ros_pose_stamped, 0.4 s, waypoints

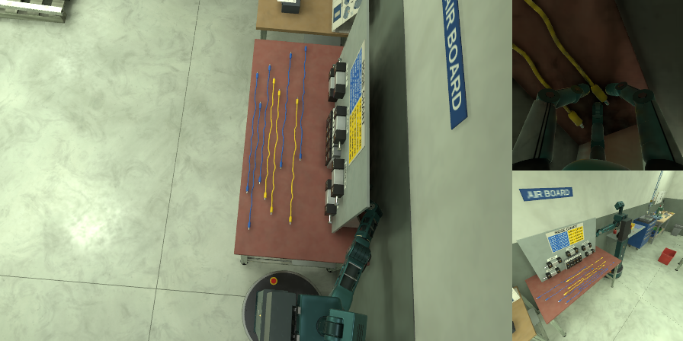R 291 592 17, 3 9 -100, 50 -86 -7, 29, tips 0 -23 152, 20 12 153, -19 11 153. Base. Camera -256 67 2122, 0 30 -95, 100 8 3
pose: {position: {x: 0.2912, y: 0.5924, z: 0.0175}, orientation: {x: -0.965, y: -0.257, z: -0.025, w: 0.041}}
gripper: {position: 0.0293}
thumb: {thumb_x: 0.0000, thumb_y: -0.0232, thumb_z: 0.1521}
index: {index_x: 0.0201, index_y: 0.0116, index_z: 0.1528}
middle: {middle_x: -0.0194, middle_y: 0.0112, middle_z: 0.1525}
base: {forward: 0.0000, left: 0.0000, turn_left: 0.000}

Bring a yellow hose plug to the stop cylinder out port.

pose: {position: {x: 0.2912, y: 0.5918, z: 0.0173}, orientation: {x: -0.965, y: -0.257, z: -0.025, w: 0.042}}
gripper: {position: 0.0176}
thumb: {thumb_x: 0.0000, thumb_y: -0.0173, thumb_z: 0.1521}
index: {index_x: 0.0142, index_y: 0.0075, index_z: 0.1525}
middle: {middle_x: -0.0141, middle_y: 0.0075, middle_z: 0.1525}
base: {forward: -0.0001, left: 0.0000, turn_left: 0.000}
